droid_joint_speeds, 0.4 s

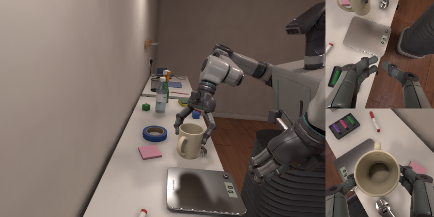R joints 123 0 -97 89 89 -58 126, 607 244 144, 26 42 -87, 84 -54 0, 70, tips 0 -48 146, 12 40 147, -12 39 146. L joints 124 100 -84 122 119 -95 43, 466 451 171, 10 -39 -91, -97 -26 0, 10, tips 0 14 146, 12 -12 146, -12 -12 146. Torso joints 129. Camera 701 802 446, 1 -93 -37, -100 -4 8

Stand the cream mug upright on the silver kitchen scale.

[-0.14, -0.51, -0.03, -0.45, -0.07, 0.06, -0.02, 0.56, 0.000, 0.000, 0.000, 0.000, 0.000, 0.000, 0.000, 0.000, 0.000, -0.02, 0.00, -0.02, 0.01, -0.02, 0.02, 0.00, 0.93, 0.000, 0.000, 0.000, 0.000, 0.000, 0.000, 0.000, 0.000, 0.000, 0.009]
